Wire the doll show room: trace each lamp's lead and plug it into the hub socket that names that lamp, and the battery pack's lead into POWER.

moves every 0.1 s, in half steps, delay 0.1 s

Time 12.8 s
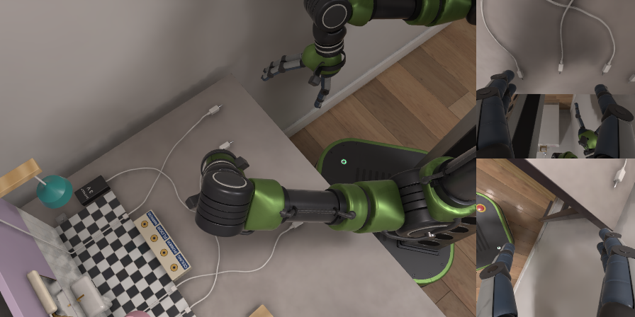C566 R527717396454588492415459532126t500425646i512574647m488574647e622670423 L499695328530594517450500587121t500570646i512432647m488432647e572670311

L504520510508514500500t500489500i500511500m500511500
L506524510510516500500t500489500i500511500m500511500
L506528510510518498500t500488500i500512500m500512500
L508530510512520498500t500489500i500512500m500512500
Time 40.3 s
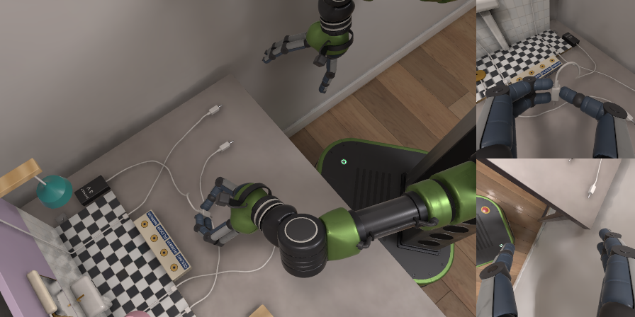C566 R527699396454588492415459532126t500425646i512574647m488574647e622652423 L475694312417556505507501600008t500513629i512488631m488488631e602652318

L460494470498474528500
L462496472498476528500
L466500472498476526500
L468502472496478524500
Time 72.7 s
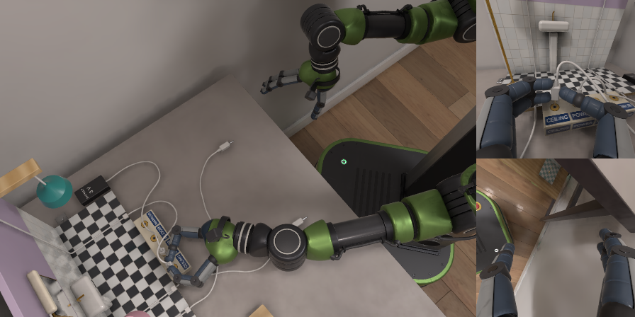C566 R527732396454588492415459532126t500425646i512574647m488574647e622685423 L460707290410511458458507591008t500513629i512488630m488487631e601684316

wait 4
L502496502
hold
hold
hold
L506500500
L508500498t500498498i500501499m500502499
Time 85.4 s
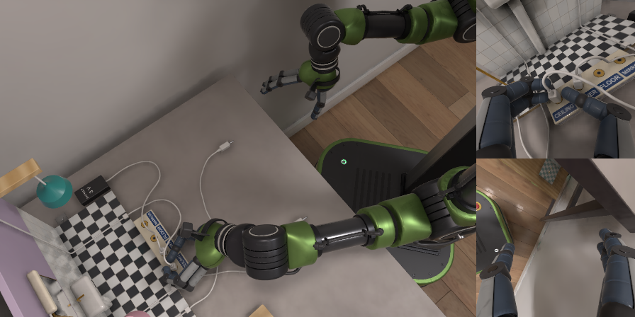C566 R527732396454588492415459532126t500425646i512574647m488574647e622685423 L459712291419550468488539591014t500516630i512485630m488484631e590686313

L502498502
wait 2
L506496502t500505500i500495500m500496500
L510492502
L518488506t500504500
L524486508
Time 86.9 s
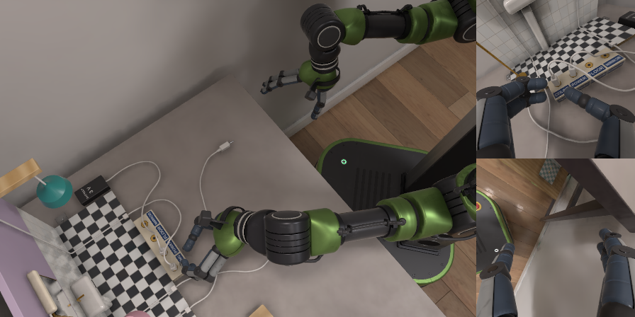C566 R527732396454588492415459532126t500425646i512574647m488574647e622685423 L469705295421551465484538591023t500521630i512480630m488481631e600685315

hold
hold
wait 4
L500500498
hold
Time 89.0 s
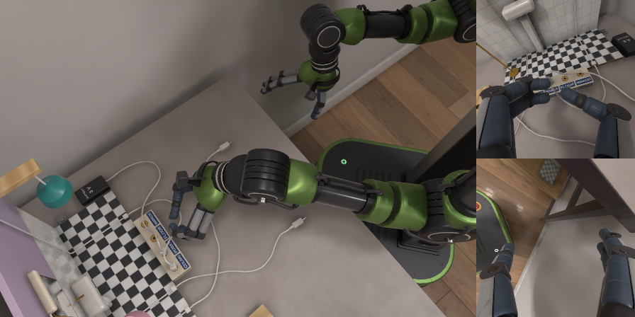C566 R527732396454588492415459532126t500425646i512574647m488574647e622685423 L462700310434556450463533587014t500516629i512484630m488485630e590686312

L470514534506478496500
L468520530506480498500
L470524524506482498500
L472524518506482498500
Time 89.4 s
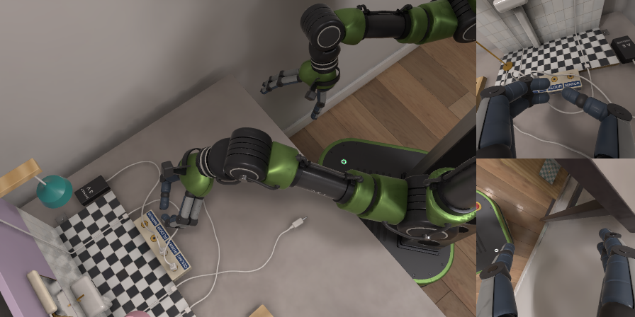C566 R527732396454588492415459532126t500425646i512574647m488574647e622685423 L457704315442559444452531582016t500517629i512484630m488485630e580686314

L472524512504484498500
L472526508504488498500
L474528502
L476528496502496500500
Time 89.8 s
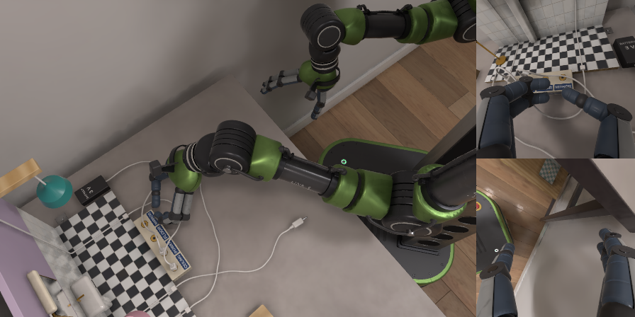C566 R527732396454588492415459532126t500425646i512574647m488574647e622685423 L453707317447561441447530579016t500517629i512484630m488485630e575685315

L478522492
L480518490
L484510494
hold
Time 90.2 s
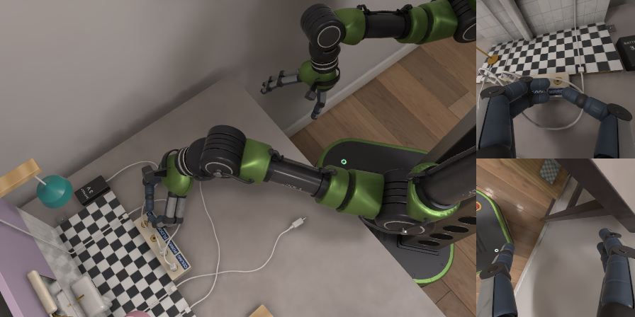C566 R527732396454588492415459532126t500425646i512574647m488574647e622685423 L449711316447561441445529579016t500517629i512484630m488485630e572685316

hold
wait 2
L496502494
L488506490
L480506484
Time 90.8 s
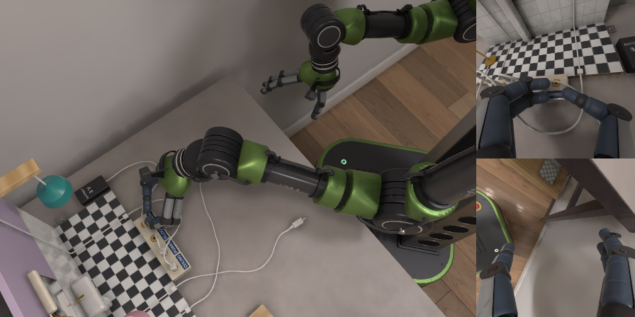C566 R527732396454588492415459532126t500425646i512574647m488574647e622685423 L448712316447561441446529579016t500517629i512484630m488485630e571685316

L474504480
L472500476
L472498476
L472498476
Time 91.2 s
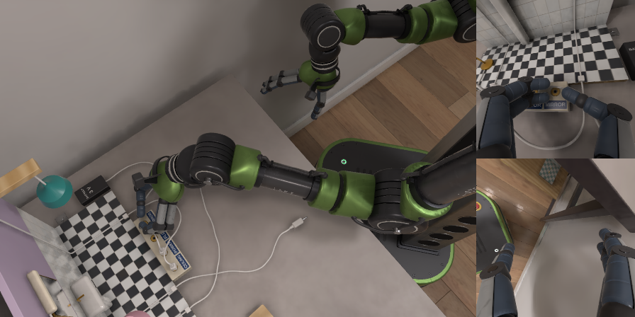C566 R527732396454588492415459532126t500425646i512574647m488574647e622685423 L444713313447561441446529579016t500517629i512484630m488485630e568684316

L470498476
L472498478
L474498478
L478498480
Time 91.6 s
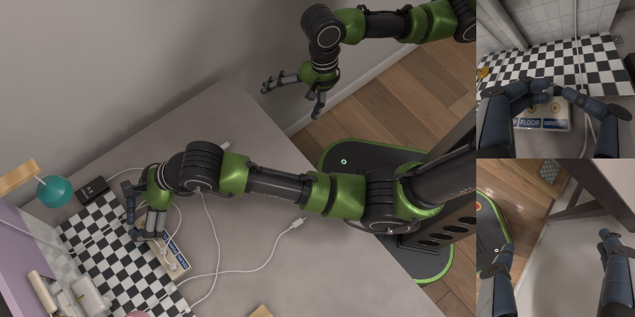C566 R527732396454588492415459532126t500425646i512574647m488574647e622685423 L439713309447561441446529579016t500517629i512484630m488485630e563683316

L480498482
hold
L494500492
hold
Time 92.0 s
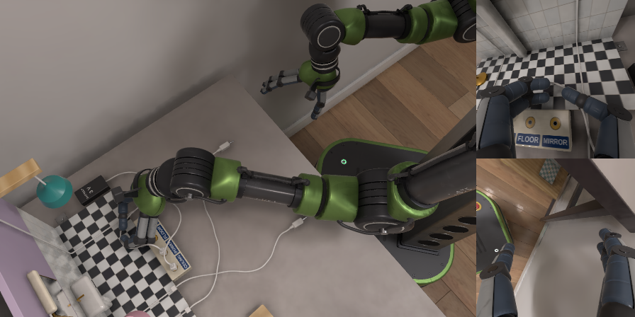C566 R527732396454588492415459532126t500425646i512574647m488574647e622685423 L436713306447561441446529579016t500517629i512484630m488485630e560682315

L500498498
hold
hold
hold
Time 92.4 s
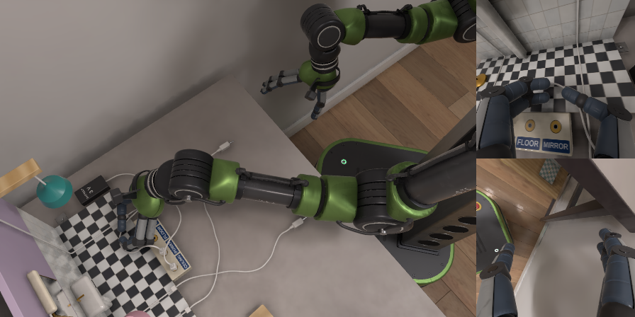C566 R527732396454588492415459532126t500425646i512574647m488574647e622685423 L436713306447561441446529579016t500517629i512484630m488485630e560682315

L506492506t500502500i500498500m500498500
L512486510
L516482516m500498500
L518480520
L520476524504500498500
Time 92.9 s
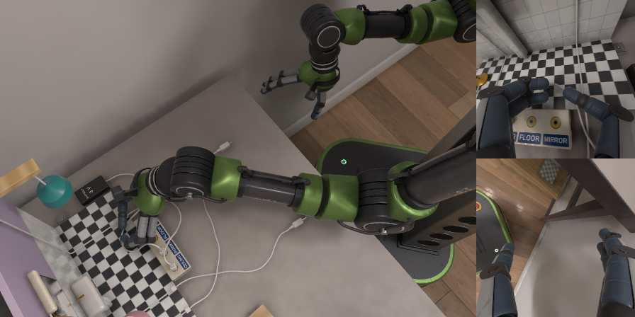C566 R527732396454588492415459532126t500425646i512574647m488574647e622685423 L437711307447561441445529579019t500519629i512482631m488483631e561683316

L524476528506498494500
L526474532510498492500
L530474534510498490500
L532472536512498490500
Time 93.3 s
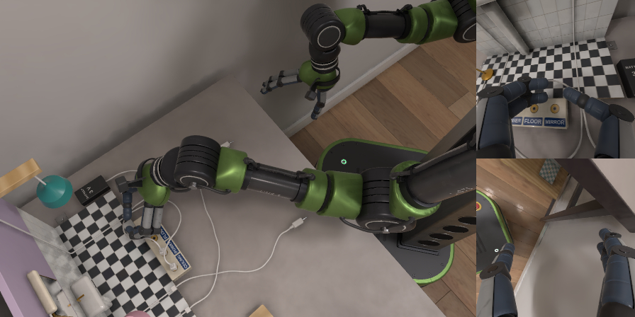C566 R527732396454588492415459532126t500425646i512574647m488574647e622685423 L440708311449564442446528579020t500519629i512482631m488482631e562683316

L534472538512496490500
L536474542514496488500
L537474546516496488500
L541476550518496486500
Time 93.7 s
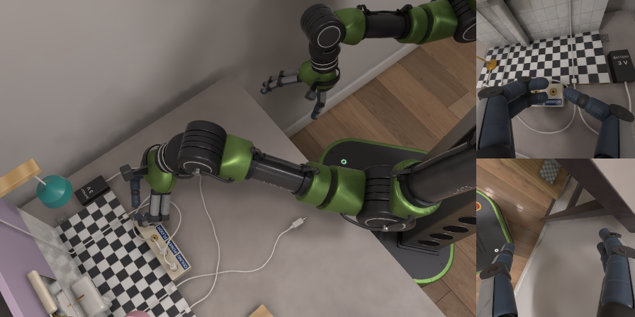C566 R527732396454588492415459532126t500425646i512574647m488574647e622685423 L445704317453570446446526580020t500519629i512482631m488482631e562683317

L543476550518496486500
L545478551518496484500
L547478551518496484500
L549482551520496482500
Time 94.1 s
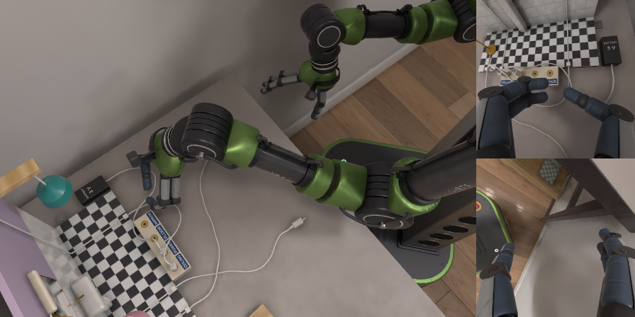C566 R527732396454588492415459532126t500425646i512574647m488574647e622685423 L452700326461579453446522581020t500519629i512482631m488482631e562683318

L551484551520496482500
L553486551520496482500
L553486549520494484500
L551488547520494484500
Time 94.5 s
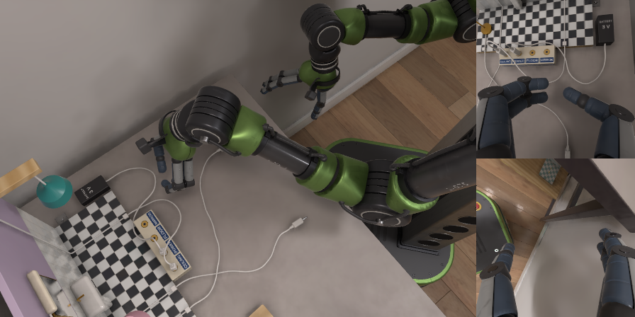C566 R527732396454588492415459532126t500425646i512574647m488574647e622685423 L459699333469586460446519582020t500519629i512482631m488482631e562683319

L549490547522494482500
L549494545522496482500
L549498545522496482500
L549500545520496484500
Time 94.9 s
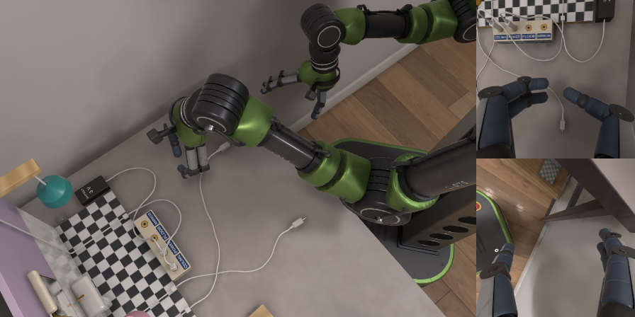C566 R527732396454588492415459532126t500425646i512574647m488574647e622685423 L468697342479593471445514583020t500519629i512482631m488482631e562683320

L546500543520496484500
L544500542518496484500
L540500538518496484500
L538500536518496484500
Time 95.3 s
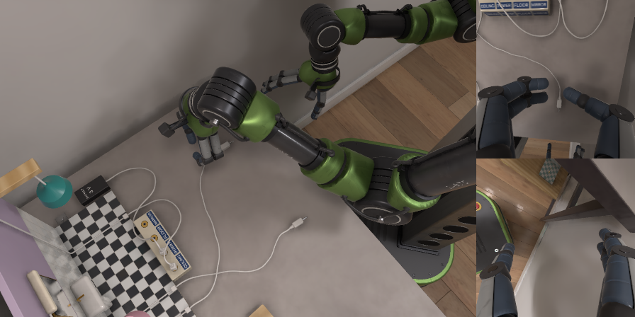C566 R527732396454588492415459532126t500425646i512574647m488574647e622685423 L475698349488597480445510583020t500519629i512482631m488482631e563683320

L536500536518496486500
L534500532516496488500
L532500530516496488500
L530502524514498488500
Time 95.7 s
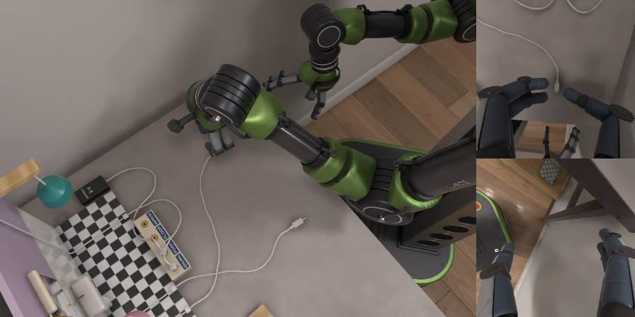C566 R527732396454588492415459532126t500425646i512574647m488574647e622685423 L481698355496599489443507582020t500519629i512482631m488482631e564683320

L526502522512498490500
L524504516510498492500
L520502514510498492500
L514502508
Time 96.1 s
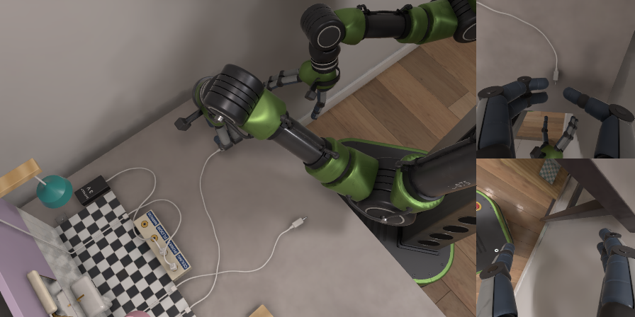C566 R527732396454588492415459532126t500425646i512574647m488574647e622685423 L485699359501600495443504582020t500519629i512482631m488482631e565683320

hold
hold
hold
R502500500 L502500500
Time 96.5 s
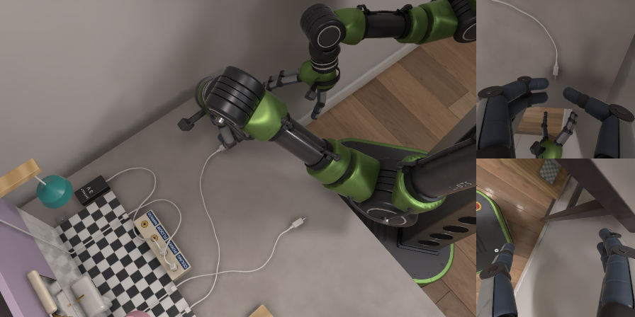C566 R527732396454588492415459532126t500425646i512574647m488574647e622685423 L486699359503600498442504582020t500519629i512482631m488482631e566683320

R502510500e500512500 L502508500e498512500
R502526500e500528500 L502526500e498528500
R502546500e500544500 L502546500e500544500
R502558500e500552500 L502560500e502554498
R500566500e500556500 L502566500e504558498
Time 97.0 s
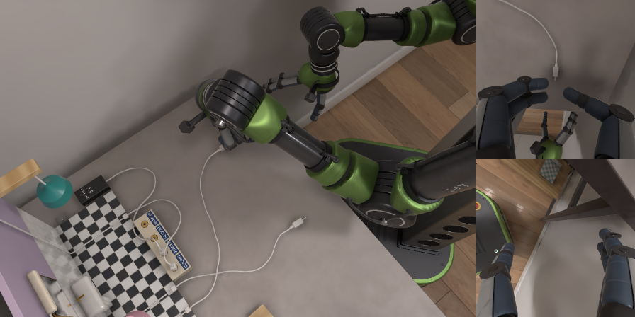C566 R528735396454588492415459532126t500425646i512574647m488574647e623688423 L486702359503600498442504582020t500519629i512482631m488482631e566687320

R500562500e500558500 L502562500e502558500
R502550500e500558500 L502548498e496556502
L500528498
hold
